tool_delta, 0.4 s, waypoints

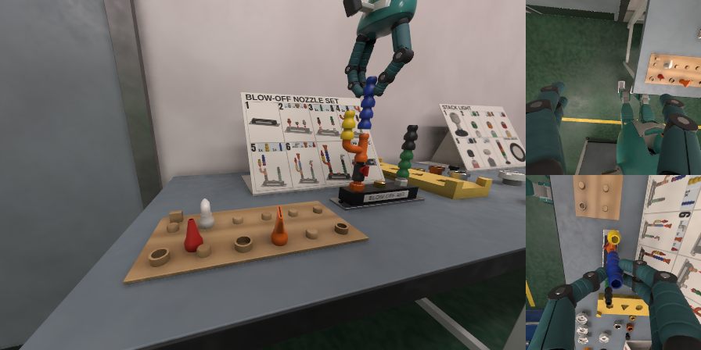R 206 -74 364, -2 100 5, -37 -5 93, 13, tips 0 -16 145, 12 15 146, -12 15 146. L -335 -174 192, 0 100 0, 96 0 27, 126, tips 0 75 145, 12 -74 147, -12 -74 147. Base. Head -16 15. Camera 164, 0 26 97, 100 0 0

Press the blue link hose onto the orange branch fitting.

R500500508501499500487t500523489i500481492m500479491 L500500500 B500500500
